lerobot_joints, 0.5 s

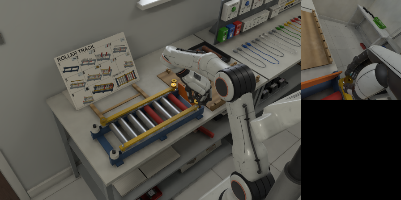R joints 10 27 90 -63 107 101, 544 -209 131, 0 0 -100, -74 -67 0, 19, tips 21 46 177, 34 86 178, 8 85 178, -15 61 79, -31 59 72. Torso joints 455. Base. Camera -126 562 1106, 58 -42 -70, -59 -81 0
{"j1.pos": 10.4, "j2.pos": 26.8, "j3.pos": 90.1, "j4.pos": -62.6, "j5.pos": 107.0, "j6.pos": 100.8, "grip.pos": 14, "thumb_x.pos": 21.3, "thumb_y.pos": 45.8, "thumb_z.pos": 176.6, "index_x.pos": 33.9, "index_y.pos": 86.3, "index_z.pos": 178.1, "middle_x.pos": 8.2, "middle_y.pos": 85.4, "middle_z.pos": 178.2, "ring_x.pos": -14.7, "ring_y.pos": 60.9, "ring_z.pos": 79.5, "little_x.pos": -31.3, "little_y.pos": 59.3, "little_z.pos": 71.8, "t1.pos": 455.0, "forward.pos": 0.0, "left.pos": 0.0, "turn_left.pos": 0.0}

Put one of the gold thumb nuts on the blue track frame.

{"j1.pos": 10.4, "j2.pos": 27.5, "j3.pos": 90.5, "j4.pos": -61.9, "j5.pos": 105.4, "j6.pos": 102.1, "grip.pos": 3, "thumb_x.pos": 22.5, "thumb_y.pos": 60.0, "thumb_z.pos": 172.2, "index_x.pos": 32.6, "index_y.pos": 79.3, "index_z.pos": 176.1, "middle_x.pos": 8.1, "middle_y.pos": 77.3, "middle_z.pos": 175.1, "ring_x.pos": -15.1, "ring_y.pos": 61.4, "ring_z.pos": 79.2, "little_x.pos": -30.7, "little_y.pos": 59.2, "little_z.pos": 71.7, "t1.pos": 455.0, "forward.pos": 0.0, "left.pos": -0.1, "turn_left.pos": 0.0}
